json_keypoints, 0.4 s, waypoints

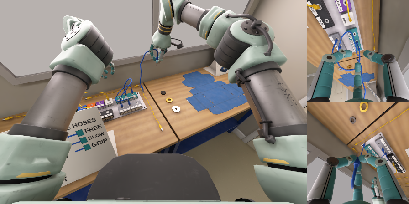R 678 -20 329, 27 17 -95, -66 75 -6, 7, tips 0 -13 144, 9 5 144, -10 6 144. L 663 278 250, 16 -18 -97, 77 64 1, 34, tips 0 25 147, 22 -12 146, -21 -13 147. Base. Head 0 46. Camera 109 1 577, 69 0 -72, 0 -100 0
{"right": {"points": [644.7, -40.6, 442.6, 686.6, -30.3, 329.8, 668.7, -10.0, 328.3], "thumb": [0.0, -12.5, 144.1], "index": [9.2, 5.4, 144.0], "middle": [-9.7, 6.0, 143.9]}, "left": {"points": [644.0, 300.1, 366.4, 683.8, 295.6, 250.2, 642.5, 261.2, 249.8], "thumb": [0.0, 24.7, 146.5], "index": [21.7, -12.4, 146.4], "middle": [-21.4, -12.9, 146.5]}, "base": [0.0, 0.0, 0.000], "head": [0.001, 0.800]}

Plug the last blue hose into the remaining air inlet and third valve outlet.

{"right": {"points": [641.5, -41.0, 445.7, 688.1, -38.7, 332.7, 656.8, -4.3, 330.1], "thumb": [-0.5, 14.5, 125.8], "index": [-22.4, -12.6, 115.1], "middle": [21.7, -12.2, 115.0]}, "left": {"points": [640.8, 298.6, 367.8, 683.1, 294.2, 251.7, 636.1, 257.4, 251.3], "thumb": [0.0, 29.1, 146.5], "index": [25.2, -14.3, 146.4], "middle": [-24.9, -14.4, 146.5]}, "base": [0.0, -0.1, 0.000]}
